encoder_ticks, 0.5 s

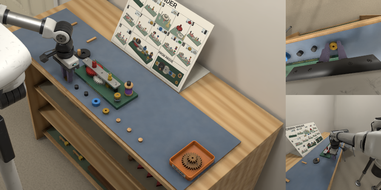R joints -86 104 97 137 86 75 -46, 553 106 24, 0 0 -100, 6 100 0, 22. Torso joints 596. Base. Camera -184 -929 1235, 53 45 -72, 69 -72 5
1069,3227,3153,3604,3021,2904,1526,22,596,0,0,2048

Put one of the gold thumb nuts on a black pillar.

1056,3241,3110,3603,2980,2924,1522,16,593,0,0,2048
